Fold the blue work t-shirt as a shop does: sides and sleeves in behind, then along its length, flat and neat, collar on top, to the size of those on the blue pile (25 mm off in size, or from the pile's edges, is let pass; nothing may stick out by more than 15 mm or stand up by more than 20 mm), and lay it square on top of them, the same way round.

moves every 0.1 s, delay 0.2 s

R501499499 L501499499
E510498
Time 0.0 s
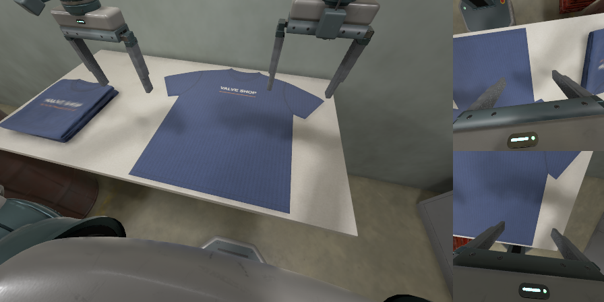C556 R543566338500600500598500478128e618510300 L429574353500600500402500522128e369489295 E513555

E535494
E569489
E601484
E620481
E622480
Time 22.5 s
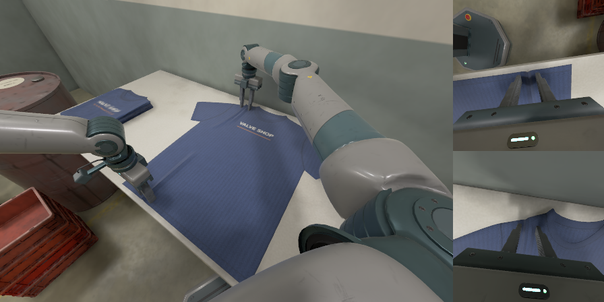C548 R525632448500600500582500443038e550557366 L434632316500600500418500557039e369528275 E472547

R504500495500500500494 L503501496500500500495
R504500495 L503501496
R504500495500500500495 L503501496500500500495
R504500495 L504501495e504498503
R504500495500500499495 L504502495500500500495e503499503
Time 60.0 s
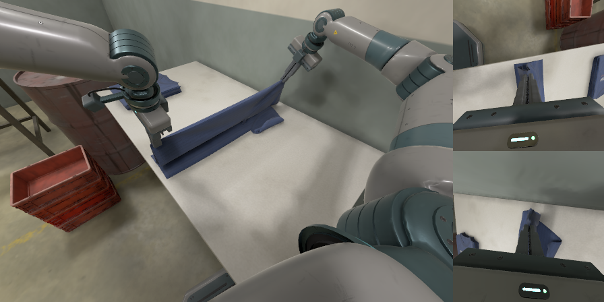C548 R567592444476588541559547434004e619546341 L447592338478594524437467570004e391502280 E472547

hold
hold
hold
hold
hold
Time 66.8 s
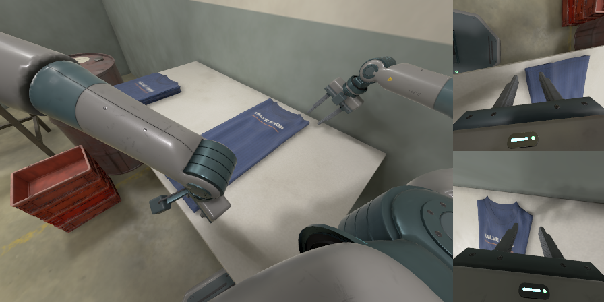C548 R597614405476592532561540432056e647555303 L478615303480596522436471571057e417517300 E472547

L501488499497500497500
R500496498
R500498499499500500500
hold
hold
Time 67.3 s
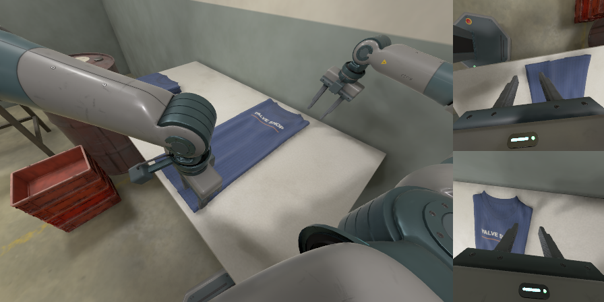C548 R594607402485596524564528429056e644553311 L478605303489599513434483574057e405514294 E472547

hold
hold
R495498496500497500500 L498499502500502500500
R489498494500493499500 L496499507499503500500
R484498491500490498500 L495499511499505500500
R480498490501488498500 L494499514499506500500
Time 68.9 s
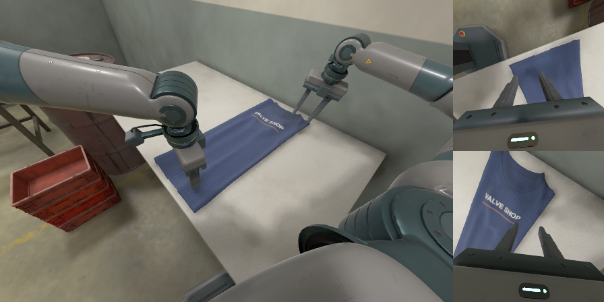C548 R575606392483597516590522463056e641552316 L473605318492599511452487587058e397520293 E472547

R467499483500478497500 L490500526499511500500
R466499482500477497500 L490500526499511500500e495507500
R465499481500477496500 L490500526499511500500
R465499481501477496500 L490500527498511499500
R465499481501477496500e483496520 L489501527498512499500
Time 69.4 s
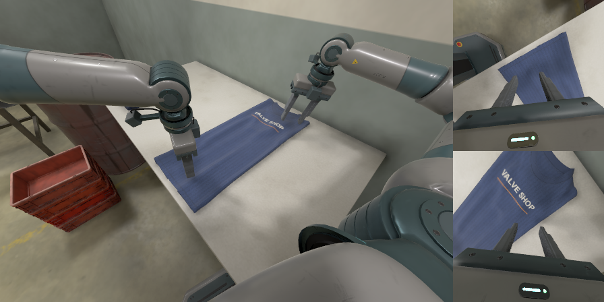C548 R563606386483598511598518491059e637552321 L469605329494599509465489593060e395523293 E472547

R465500481500476497500e483496520 L489501528498512499500
R465500481500476497500e480494522 L489501528499512500500
R465500481500476496500 L490501527499512500500
R466500482500477496500 L490501527499512500500
R466501482500477496503 L489502527499511500503
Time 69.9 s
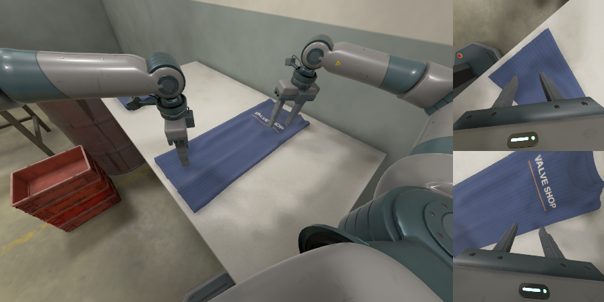C548 R549607379485599507596513523059e631551329 L465606340496600507481493598060e394527294 E472547

R466501482500477497500 L489502527499511500500
R466501482500477497500 L489502527499511500500
R467501482500477497500 L490502526499511499500
R467501482500477496500 L490502526499511499500
R468502483500478496500 L490503525499511500500
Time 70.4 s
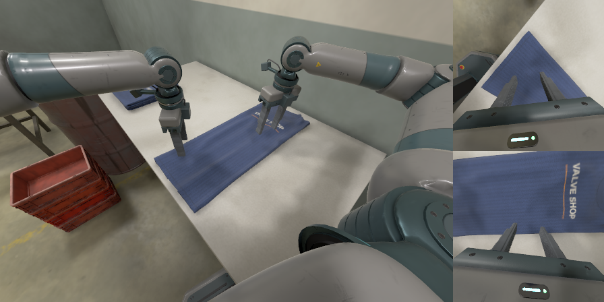C548 R536607373489599503585508552062e623550338 L461607351498600505496495600063e395531296 E472547

R469502483500479497500 L490503524499511500500e511508507
R470502484500480497500 L491503523499510500500e512507507
R471502484501480497500 L491502523499510500500
R472502485501481497500e470496519 L492502522499509500500
R473502486500481497500e470495518 L491503521499509500500
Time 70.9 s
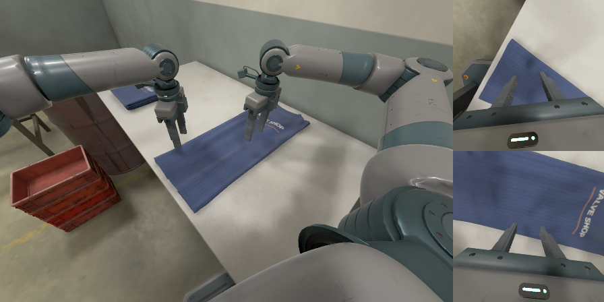C548 R524609366493600501566504575062e612549346 L458609361499600503511498599063e399535298 E472547

R475501487500483497500 L492503520499509500500
R476501487500483498500 L492503518500508500500
R478502487500485498500 L493502517500508500500
R479502488500486498500 L493502516500507500500
R480502489500487498500 L494502514499507500500
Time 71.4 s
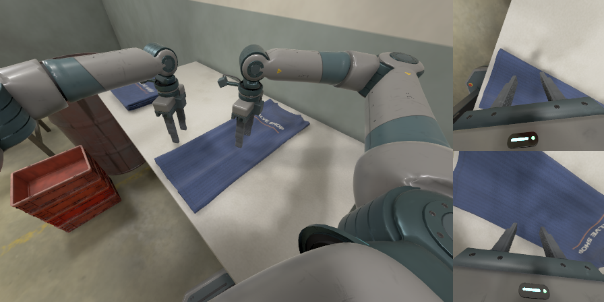C548 R514610361497600500546501589062e601548353 L455611370499600501523500597063e404539301 E472547

R483501491500488498500 L495502512499505500500
R488501493 L496501508500504500500
hold
R497499497
hold
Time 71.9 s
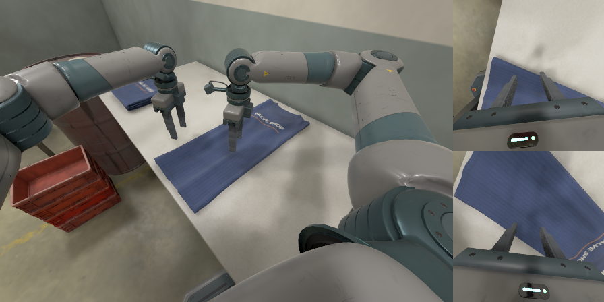C548 R507611358500600500532500595062e592548357 L453612375500600499531501595063e408541302 E472547

hold
hold
B502502497
B506507487
B513514472
B520521457
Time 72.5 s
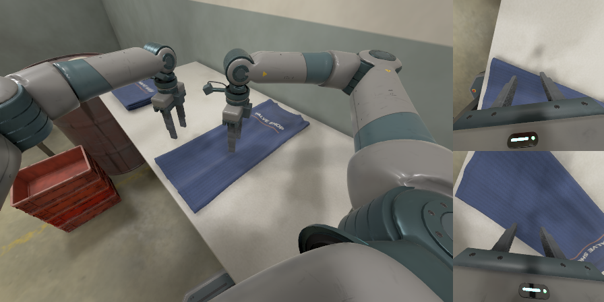C548 R507611358500600500531500595062e591548358 L452612376499600500531500595063e408541303 E472547

B527527445
B532531435
B535534428
B536536424
B537536424
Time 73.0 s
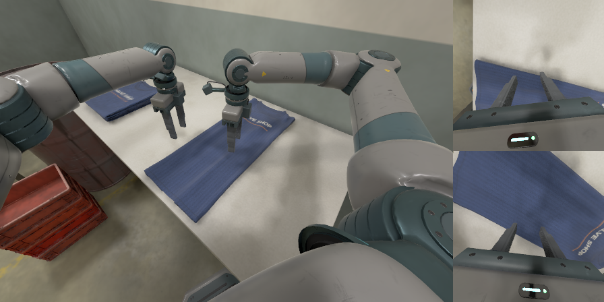C548 R506611358500600500531500595062e591548358 L452612376500600500531500595063e408541303 E472547

B535534428
B532531434
B527527443
B521522455
B514515469
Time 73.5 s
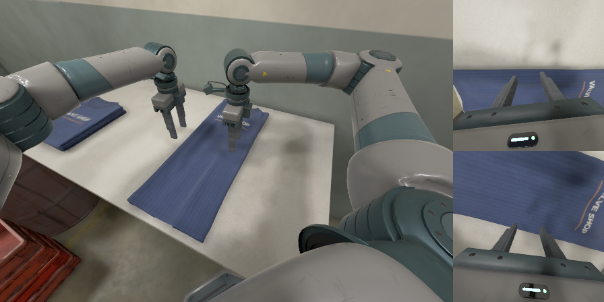C548 R507611358500600499531501595062e592548358 L453612376500600500531500595063e409541303 E472547

B507508484
hold
hold
hold
hold
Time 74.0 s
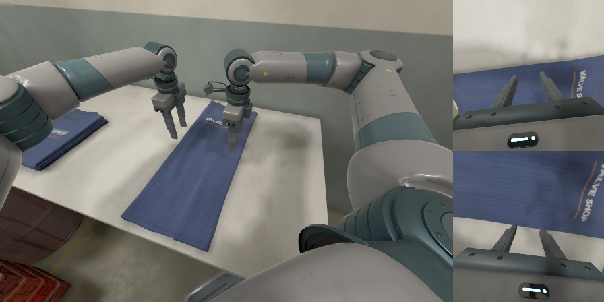C548 R507611358500600499531501595062e592548357 L453612375499600500531500595063e409541302 E472547

hold
hold
hold
hold
R500504499 L500504498
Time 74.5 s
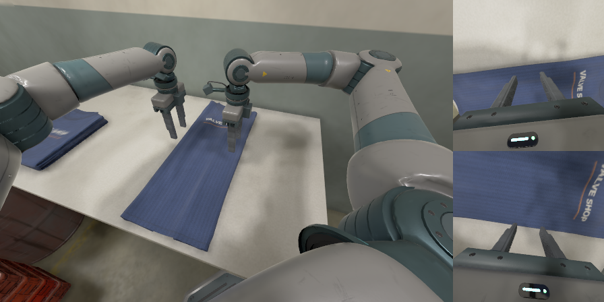C548 R507611358500600499531501595062e591548358 L452612375500600500531500595063e408541303 E472547

R500509499 L499509498
R500516499 L499516498
R500519499 L499519499
R501522498 L500522499
R501523498 L500523499
R501524498 L500523498
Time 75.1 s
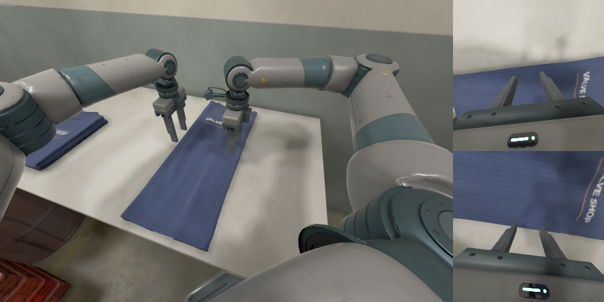C548 R507616358500600499531501595062e591550358 L452617375499600500531500595063e408544303 E472547

R500523499501500500500 L500522498
R500521499 L500521498
R501518499 L499518498
R501515498 L500514498
R500512498 L500512498e503507501
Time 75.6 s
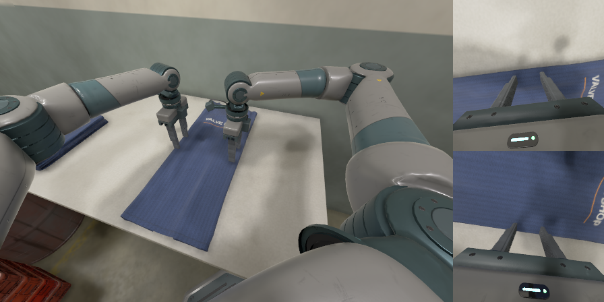C548 R507626358500600500531500595062e592555358 L452626375499600500531500595063e408550303 E472547

R500509499 L500509499e504504501
R499507499e499502500 L500507499
R500505499 L499505499e503504501
R500503499
L499502498
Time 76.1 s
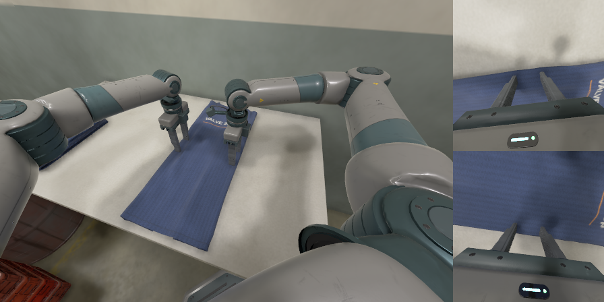C548 R507631358500600500531500595062e592558357 L453631375499600500531500595063e408552303 E472547

hold
hold
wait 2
R499500499500500500492 L500500499500500500491
hold
L500501499500500500495
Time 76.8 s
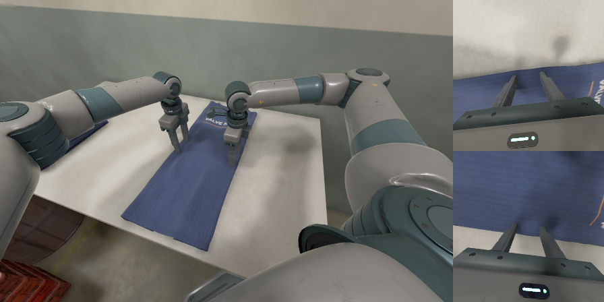C548 R507632358500600500531500595062e592559357 L452632375500600500531500595063e408552303 E472547

R500500499500500500503 L500500498500500500503
R500500499500500500497 L499500498500500500495
hold
L499500499
hold
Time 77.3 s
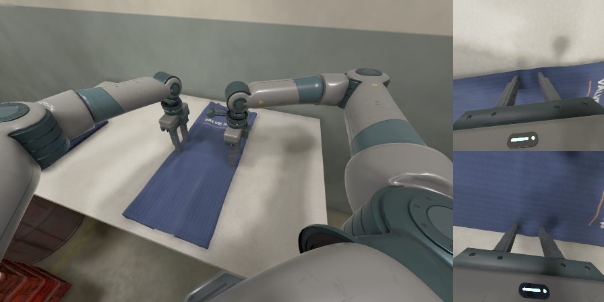C548 R507632358500600500531500595051e592559357 L452632375499600500531500595050e408553304 E472547

R500500498500500500493 L500500499500500500495
hold
R499500498500500500496 L500500499500500500495
R499499499
R499499499500500500494 L499500498500500500494
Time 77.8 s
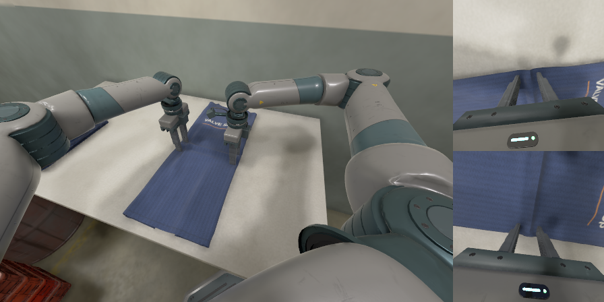C548 R508632358500600500531500595041e592559357 L452632375499600500531500595041e408553304 E472547

hold
R500500499501500500496 L499500498500500500496
hold
R500500499500500500494 L500500499500500500493
hold
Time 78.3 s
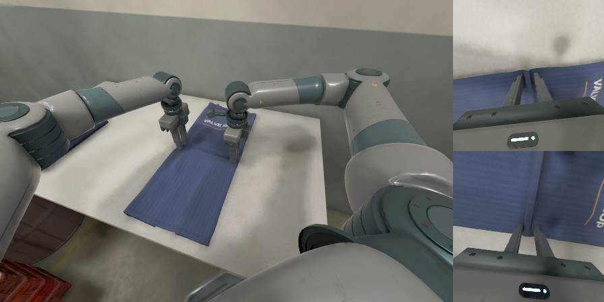C548 R507632358500600500531500595031e592559357 L452632375499600500531500595031e408553304 E472547

R500500499500500500495 L500501499500500500496
hold
R500500499500500500494 L499501498500500500494
hold
R499500499500500499495 L499501498500500500494
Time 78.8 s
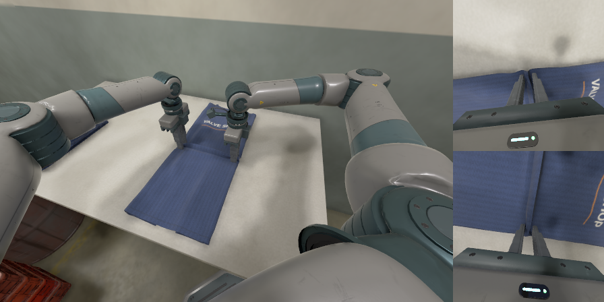C548 R507632358500600500531500595015e592559357 L452632376499600500531501595016e408553304 E472547

hold
R499500498500500500494 L500501499500500500494
R500500498500500500494 L499501499500500500494
hold
hold
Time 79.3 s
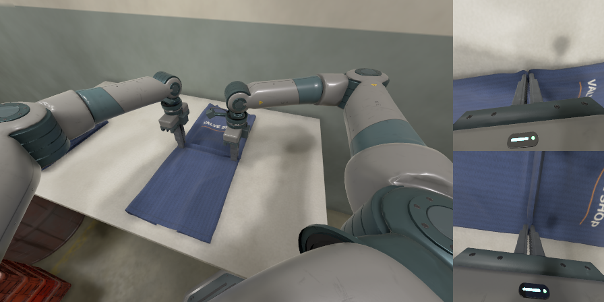C548 R507632358500600500531500595006e592559358 L452632376499600500531500595007e408553304 E472547

R500500499
R500500499500500500490
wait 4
R500495499 L499496498
R500489498 L499490498
R500483498e498489501 L499484499
R501478498 L499478499
R501475498501500499500 L499475499502500499500
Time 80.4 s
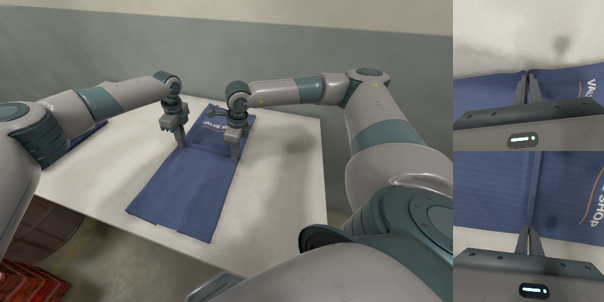C548 R507631358500600500531500595005e592559357 L452631375499600499531501595007e408552303 E472547

R501473498502500499500 L499472498503500499500
R500471498504500498500 L499470499504500498500e491482495
R500469498504500498500 L499469499505500498500
R500468499505499498500 L499468499505500498500
R500467499505500498500 L500467498505500498500
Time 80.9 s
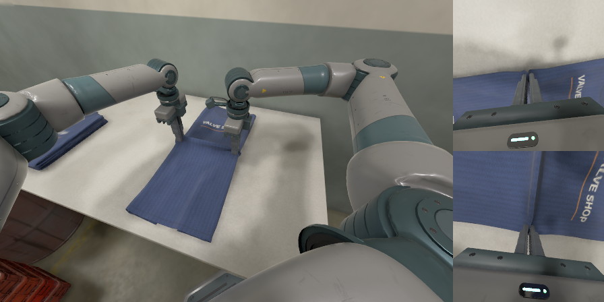C548 R508621358500600502532498595005e592552357 L452621375500600502531498595007e406547302 E472547

R500467499505500498500 L500467498505500498500
R500466499505500498500 L500466499505500498500
R499467499505500498500 L500467499505500498500
R500468498505500497500 L500467499505500498500
R499469498505500498500 L500468498505500498500
